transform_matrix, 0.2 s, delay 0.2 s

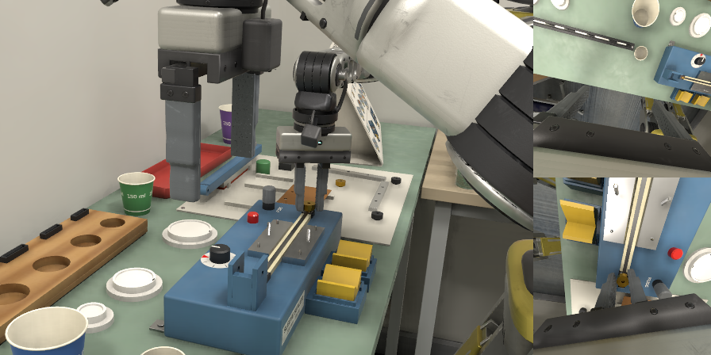R 333 -77 906, 0 0 -100, 92 40 0, 21. L 302 394 1112, 0 0 -100, 0 -100 0, 110. Base. Camera 122 837 1261, 28 -90 -32, -95 -31 4
right matrix: -0.400 0.916 -0.004 0.333 0.916 0.400 -0.002 -0.077 0.000 -0.004 -1.000 0.906; gripper: 0.021
left matrix: 1.000 0.001 0.000 0.302 0.001 -1.000 -0.001 0.394 0.000 0.001 -1.000 1.112; gripper: 0.110
base: 0.000 0.000 0.000

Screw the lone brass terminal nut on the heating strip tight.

right matrix: 0.158 0.987 -0.005 0.337 0.987 -0.158 0.001 -0.077 0.000 -0.005 -1.000 0.906; gripper: 0.018
left matrix: 1.000 0.001 0.000 0.303 0.001 -1.000 -0.001 0.393 0.000 0.001 -1.000 1.112
